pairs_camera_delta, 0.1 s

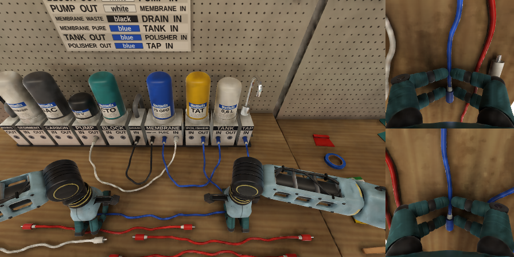R 121 263 553, 0 71 71, -2 -71 71, 2, tips 19 -8 109, 19 10 109, -19 13 108, -19 -14 109. L -284 269 548, 0 71 71, 3 70 -71, 1, tips 19 8 109, 19 -10 108, -19 -13 108, -19 13 108. Base. Head 0 45. Camera 569, 0 -71 -71

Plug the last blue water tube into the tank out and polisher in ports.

R: position x=+1 y=+0 z=+1 rotation rx=-0.1 ry=+0.1 rz=-0.1 grip=-2 thumb thumb_x=+0 thumb_y=+2 thumb_z=-1 index index_x=+0 index_y=-5 index_z=-2 middle middle_x=+0 middle_y=-4 middle_z=-2 ring ring_x=+0 ring_y=+4 ring_z=-2 | L: position x=+0 y=+0 z=+1 rotation rx=-0.1 ry=-0.1 rz=+0.1 grip=-1 thumb thumb_x=+0 thumb_y=-2 thumb_z=-1 index index_x=+0 index_y=+4 index_z=-2 middle middle_x=+0 middle_y=+3 middle_z=-2 ring ring_x=+0 ring_y=-3 ring_z=-2 | base forward=+0 left=+0 turn_left=+0.0 | head pan=+0.1 tilt=-0.1
